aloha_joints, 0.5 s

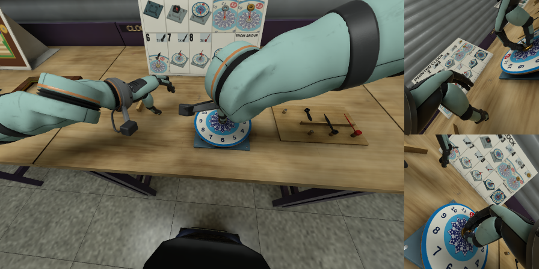R joints 142 48 -101 120 102 -86 134, 510 -10 46, 0 1 -100, 100 -3 -1, 9, tips 11 31 103, 20 50 105, 6 54 105. L joints 71 82 -37 137 66 -66 76, 549 155 61, 36 -19 -91, -82 41 -41, 60, tips 13 -3 104, 18 -75 105, 4 -75 105. Torso joints 78. Base. Camera 271 12 328, 54 8 -84, 10 -99 -4
[1.241, 1.439, -0.639, 2.389, 1.154, -1.152, 1.319, 0.74, 0.013, -0.003, 0.104, 0.018, -0.075, 0.105, 0.004, -0.075, 0.105, 2.484, 0.830, -1.760, 2.103, 1.779, -1.509, 2.333, 0.11, 0.011, 0.031, 0.103, 0.020, 0.050, 0.105, 0.006, 0.054, 0.105, 0.078, 0.000, 0.000, 0.000]

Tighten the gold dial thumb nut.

[1.257, 1.443, -0.635, 2.392, 1.170, -1.162, 1.322, 0.74, 0.013, -0.003, 0.104, 0.018, -0.076, 0.105, 0.004, -0.074, 0.105, 2.723, 0.529, -2.008, 1.844, 2.314, -1.667, 2.904, 0.00, 0.014, 0.034, 0.102, 0.020, 0.049, 0.105, 0.005, 0.049, 0.104, 0.076, 0.000, 0.000, 0.000]
